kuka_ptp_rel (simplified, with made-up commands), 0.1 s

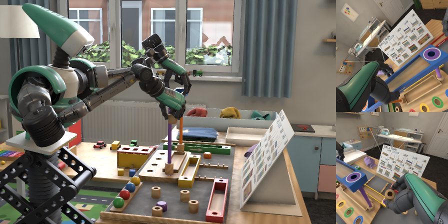R joints 73 61 -40 104 89 -71 37, 549 -200 277, -9 52 -85, 99 17 0, 15, tips 15 26 124, 15 65 125, 7 45 63, -10 43 56, -22 42 51. L joints 107 29 -68 101 65 -102 60, 528 41 326, -1 9 -100, -100 5 1, 45, tips 15 -17 124, 23 -77 125, 6 -77 125, -10 -43 56, -22 -42 51. Torso joints 192. Base. Camera 731 -1541 549, -14 97 -19, 99 15 1

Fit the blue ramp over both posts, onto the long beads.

R: GRIP(0.5)
L: PTP_REL {A1 -0.22, A2 0.11, A3 -0.09, A4 0.28, A5 -0.15, A6 0.11, A7 0.17}
L: GRIP(29.7)
